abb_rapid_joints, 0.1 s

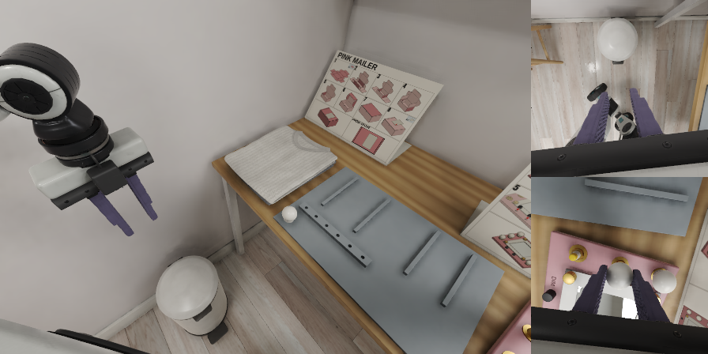R joints 43 88 -59 102 -95 74 -38, 360 -497 83, 0 0 -100, 79 -61 0, 42. L joints 102 77 -93 133 98 -94 -64, 319 303 224, 0 0 -100, 86 -51 0, 36. Torso joints 376. Base. Camera 148 19 586, 67 16 -73, 23 -97 0
T_ROB_R: MoveAbsJ [42.6,87.9,-59.4,102.0,-95.0,73.9,-37.7], vmax, fine, tool0;
T_ROB_R: g_MoveTo 41.6;
T_ROB_L: MoveAbsJ [101.6,77.4,-93.0,133.1,97.5,-94.3,-64.4], vmax, fine, tool0;
T_ROB_L: g_MoveTo 35.5;
Set_torso [376.3];
Set_base [0.0,0.0,0.0];

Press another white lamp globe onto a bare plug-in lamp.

T_ROB_R: MoveAbsJ [41.7,87.0,-60.0,101.1,-95.8,72.5,-37.8], vmax, fine, tool0;
T_ROB_R: g_MoveTo 31.6;
